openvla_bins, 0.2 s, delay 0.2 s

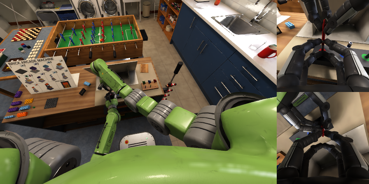R -237 -28 774, 0 49 87, -94 -29 16, 1, tips 18 -8 147, 18 10 147, -18 5 146, -18 -6 146. L -242 24 809, -30 -61 74, 95 -27 16, 4, tips 18 10 146, 18 -10 147, -18 -7 146, -18 5 146. Base. Camera 1546, 0 -49 -87

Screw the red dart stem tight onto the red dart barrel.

129 130 127 128 143 154 0 128 122 131 128 136 132 128 134 131 128 122 131 128 128 128 128 128 128 0 128 128 128 128 129 128 128 128 128 128 128 128 128 128 128
